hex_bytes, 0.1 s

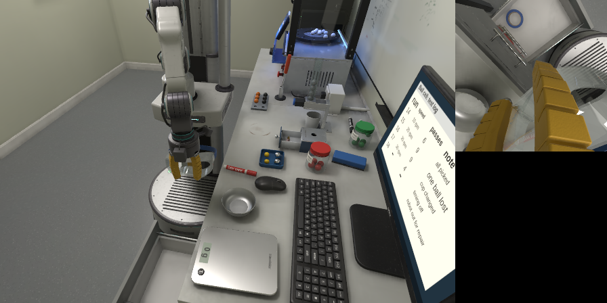R -127 565 592, 0 100 0, -83 0 56, 50. Camera 1397, 0 63 78, 100 0 0

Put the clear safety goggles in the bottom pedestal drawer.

8A486E803800800800D3D
